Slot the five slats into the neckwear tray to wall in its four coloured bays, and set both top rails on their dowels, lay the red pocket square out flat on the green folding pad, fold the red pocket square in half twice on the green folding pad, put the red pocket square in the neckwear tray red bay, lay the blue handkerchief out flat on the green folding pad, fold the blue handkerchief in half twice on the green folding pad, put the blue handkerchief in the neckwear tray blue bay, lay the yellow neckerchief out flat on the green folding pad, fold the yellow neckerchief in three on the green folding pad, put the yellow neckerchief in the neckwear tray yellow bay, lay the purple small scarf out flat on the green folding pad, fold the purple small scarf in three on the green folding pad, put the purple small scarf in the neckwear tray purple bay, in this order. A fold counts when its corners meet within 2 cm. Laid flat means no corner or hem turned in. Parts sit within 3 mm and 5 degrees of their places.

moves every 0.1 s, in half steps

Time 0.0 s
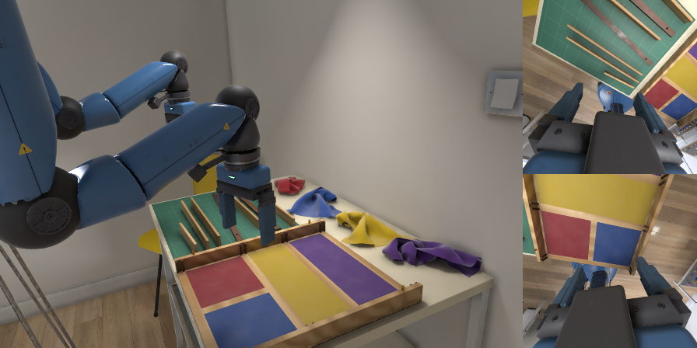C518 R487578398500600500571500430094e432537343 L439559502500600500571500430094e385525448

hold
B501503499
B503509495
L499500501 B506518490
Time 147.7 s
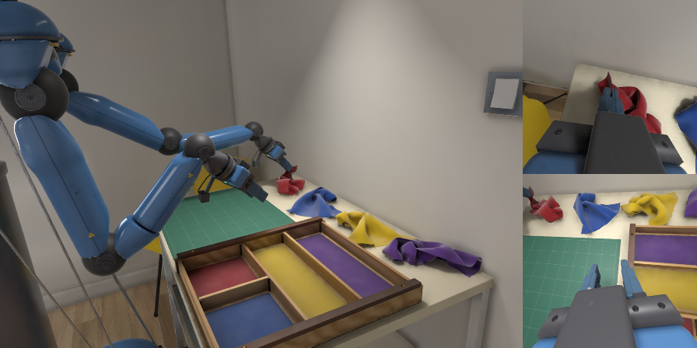C518 R491589478556571544562500422040e403599427 L521609599558577528543500410002e414562550

R500462500e499460499 L500460500e500460500
R497462500e499460499 L500460500e500460500
R497460500e500460500 L500458500e500460500
R500462500e499460499 L500462500e500462500
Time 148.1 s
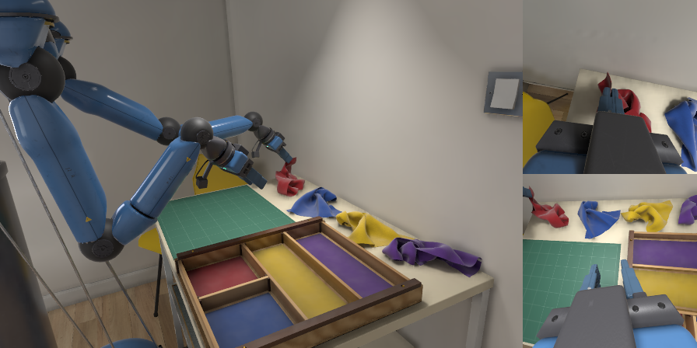C518 R491580478556571544562500422040e403590427 L521600599558577528543500410002e414553550

R500460500e500460500 L500460500e500462500
R500460500e500460500 L499460499e500462500
R500458500e500460500 L499458499e500460500
R499460499e500460500 L500460500e500460500
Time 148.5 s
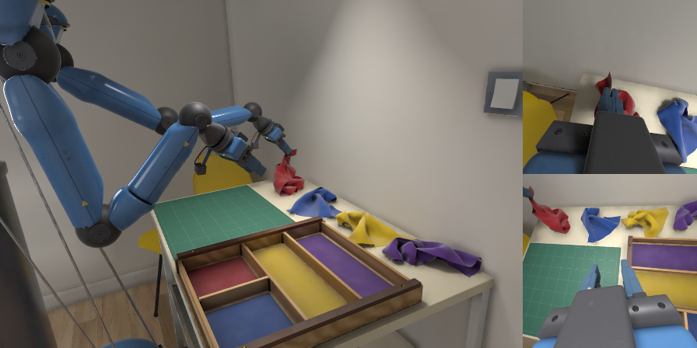C518 R491571478556571544562500422040e403582427 L521591598558577528543500410002e414544550

R499460499e500460500 L500460500e500460500
R500462500e499460499 L500462500e500460500
R500460500e500460500 L500458500e500460500
R500460500e500460500 L500460500e500462500
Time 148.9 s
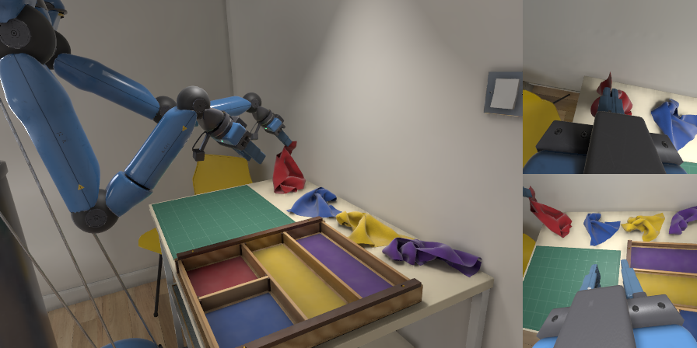C518 R491563478556571544562500422040e403573427 L521582599558577528543500410002e414535550

R500460500e500460500 L499462501e500462500
R500460500e500460500 L499458501e500462500
R499460499e499460499 L499460499e500462500
R499460499e499460499 L499460499e500460500
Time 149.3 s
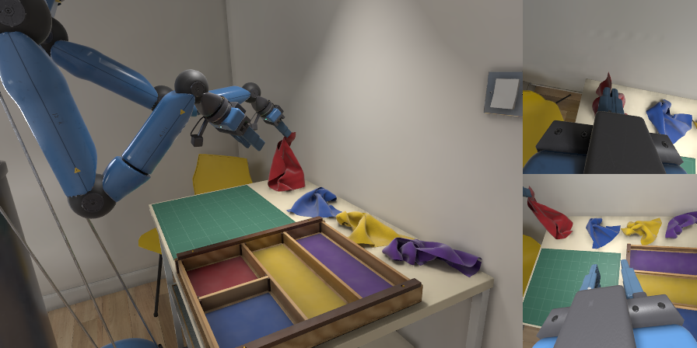C518 R491555478556571544562500422040e403564427 L521574599558577528543500410002e414527550

R500460500e500460500 L500460500e500460500
R500460500e500460500 L500458500e500460500
R500460500e499460499 L500460500e500460500
R500460500e499460499 L500460500e500460500
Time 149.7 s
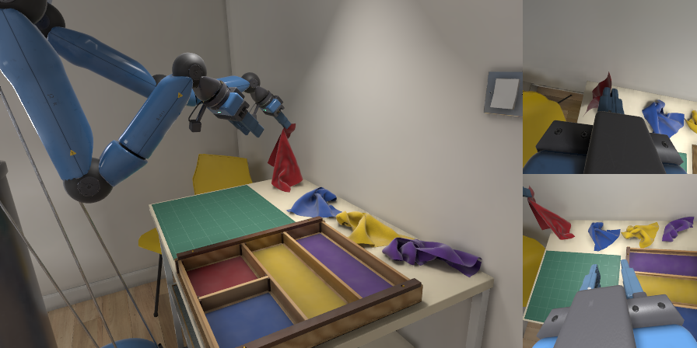C518 R491545478556571544562500422040e403555427 L521565599558577528543500410002e414518550

R500460500e500460500 L500460500e500460500
R499460499e500460500 L499460499e500460500
R499458499e500460500 L499460499e500460500
R499460501e500460500 L500460500e500460500
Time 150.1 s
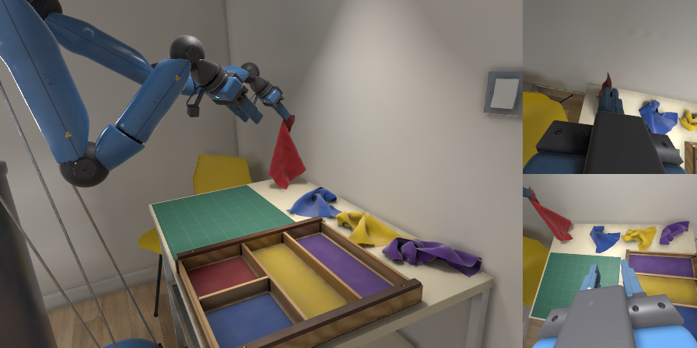C518 R491537478556571544562500422040e403546427 L521557599558577528543500410002e414509550

R499464501e497460500 L500462500e500460500
R500472500e493462496 L500470500e500460500
R500478500e493470496 L500480500e500468500
R500486500 L500488500
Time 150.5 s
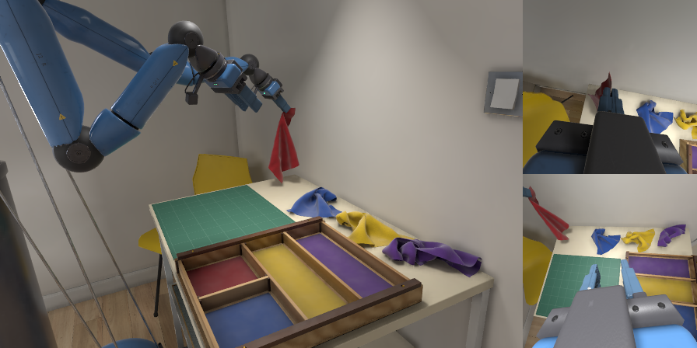C518 R491530478556571544562500422040e402538427 L521549599558577528543500410002e414501550

L500494500
hold
hold
hold
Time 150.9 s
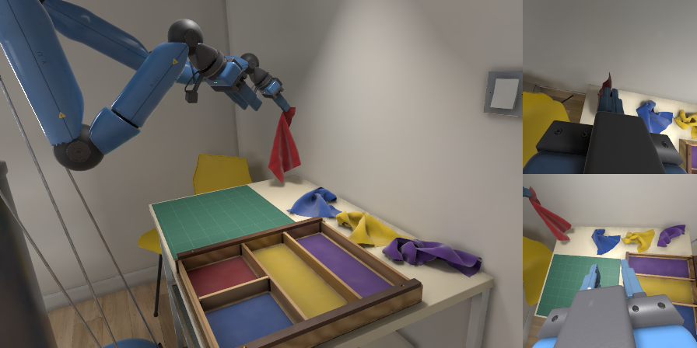C518 R491529478556571544562500422040e402538427 L521549599558577528543500410002e414500550

R499498499
hold
hold
hold
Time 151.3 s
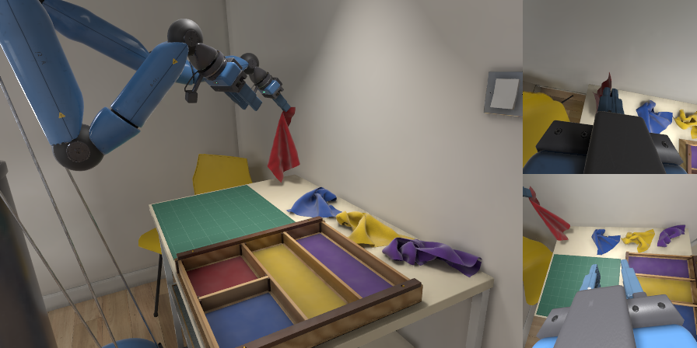C518 R491529478556571544562500422040e402538427 L521549599558577528543500410002e414500550

hold
hold
hold
hold
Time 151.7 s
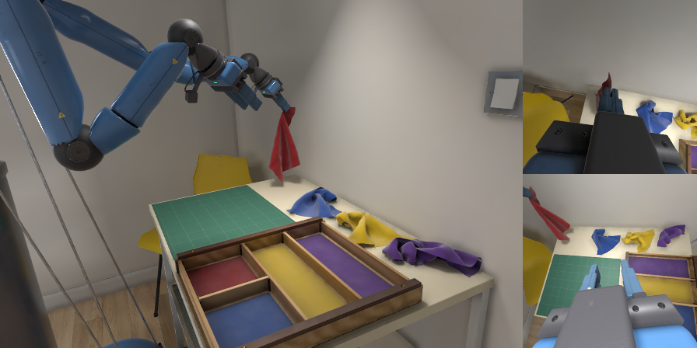C518 R491529478556571544562500422040e402538427 L521549599558577528543500410002e414500550

hold
hold
hold
hold
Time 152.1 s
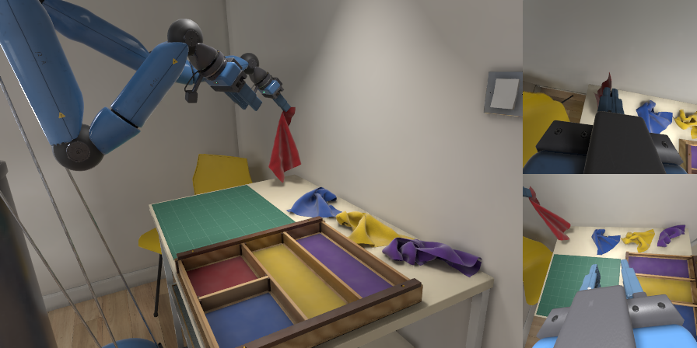C518 R491529478556571544562500422040e402538427 L521549599558577528543500410002e414500550

hold
hold
hold
hold
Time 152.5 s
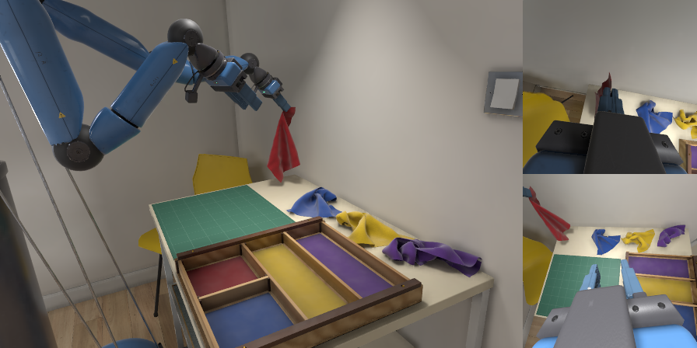C518 R491529478556571544562500422040e402538427 L521549599558577528543500410002e414500550

hold
hold
hold
hold
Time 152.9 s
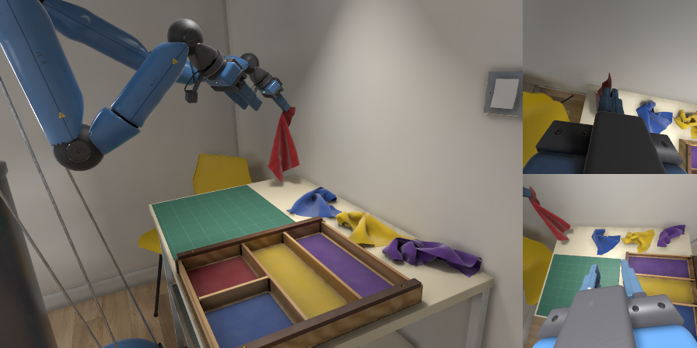C518 R491529478556571544562500422040e402538427 L521549599558577528543500410002e414500550

hold
hold
hold
hold
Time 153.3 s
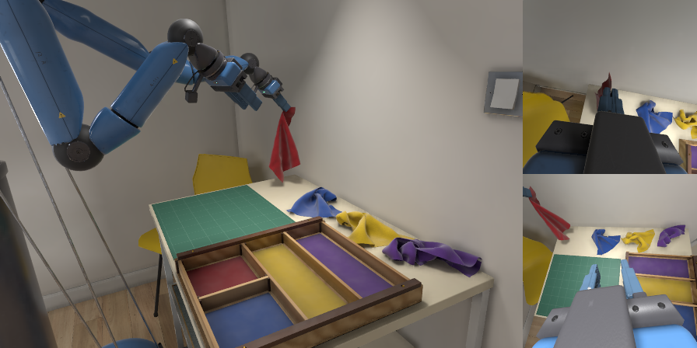C518 R491529478556571544562500422040e402538427 L521549599558577528543500410002e414500550

hold
hold
hold
hold
R496508502500496500500 L488498492
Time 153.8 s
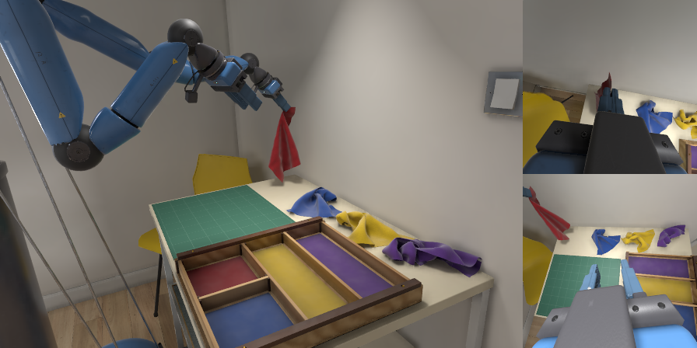C518 R491529478556571544562500422040e402538427 L521549599558577528543500410002e414500550

R493518502501490499500 L476498481499500501500
R489530503501486499500 L466498472
R483538504503482500500 L457494467499500504500
R482540505503480500500 L451496461
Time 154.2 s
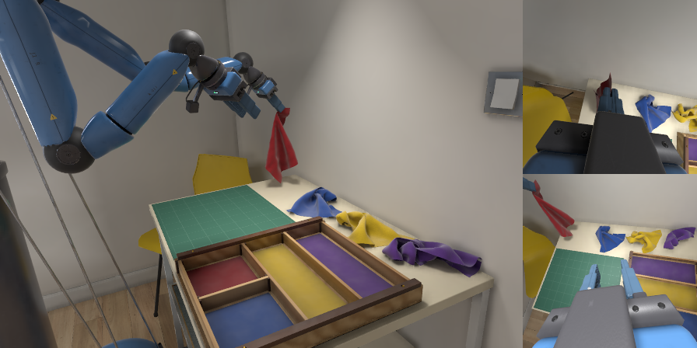C518 R489535479551570550570500428040e398539424 L514548593557578527543500410002e408510546

R482544505501478499500 L448496459499500504500
R482546505501476499500 L447498457497502506500
R482546505503476500500 L448498459497502506500
R480546507503478500500 L448498459497500506500
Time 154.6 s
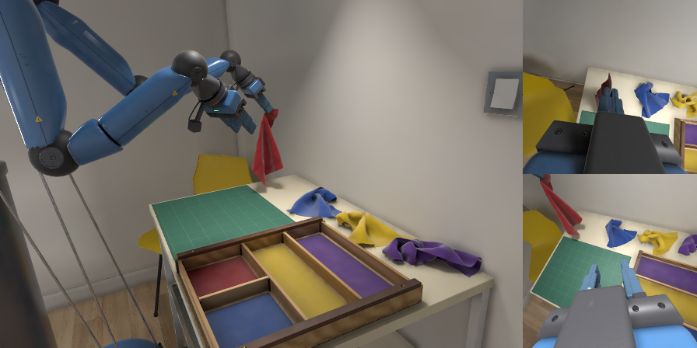C518 R485545480542569559581501442040e392539422 L503547584554580526542500409002e398520540

R480546507503478497500 L448498459497500506500
R480546507503478497500 L448498459
R480546504503478500500 L447498457499502504500
R480544504503478500500 L447496457497502506500
